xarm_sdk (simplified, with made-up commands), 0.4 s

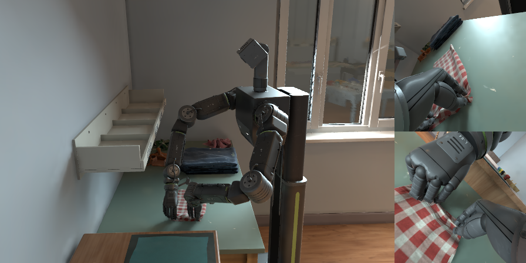R 480 107 14, 0 0 -100, 18 98 0, 0, tips 13 33 105, 18 46 106, 4 43 106, -11 38 102, -23 40 92. L 377 135 13, 0 0 -100, 18 98 0, 0, tips 11 -29 105, 18 -41 105, 3 -41 105, -11 -38 102, -23 -40 92. Base. Camera 601 1492 867, -16 -94 -31, -98 18 -2
right.set_servo_cartesian([480.0, 106.7, 13.8, -179.9, 0.1, 169.7])
right.set_gripper_position(0)
right.move_thumb(12.7, 32.8, 105.0)
right.move_index(17.6, 45.9, 105.7)
right.move_middle(3.7, 43.4, 106.0)
right.move_ring(-10.7, 38.1, 101.8)
right.move_little(-23.3, 39.7, 91.7)
left.set_servo_cartesian([376.7, 134.6, 13.1, -180.0, 0.0, 169.7])
left.set_gripper_position(0)
left.move_thumb(11.1, -28.6, 104.6)
left.move_index(17.9, -41.3, 105.2)
left.move_middle(3.4, -41.0, 104.6)
left.move_ring(-10.8, -38.1, 102.4)
left.move_little(-22.8, -40.1, 91.8)
base.move(0.0, 0.0, 0.0)

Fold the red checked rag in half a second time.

right.set_servo_cartesian([480.4, 105.8, 16.9, -180.0, 0.2, 169.7])
right.move_thumb(14.3, 50.1, 98.3)
right.move_index(16.6, 36.0, 101.9)
right.move_middle(3.8, 38.4, 103.4)
right.move_ring(-10.6, 38.7, 102.6)
right.move_little(-23.1, 40.2, 91.7)
left.set_servo_cartesian([376.5, 133.6, 16.4, -180.0, -0.1, 169.7])
left.move_thumb(14.0, -44.4, 99.4)
left.move_index(16.5, -32.3, 101.8)
left.move_middle(3.5, -38.5, 103.3)
left.move_ring(-10.8, -38.0, 102.4)
left.move_little(-22.6, -39.9, 91.8)
base.move(-0.1, 0.1, 0.0)
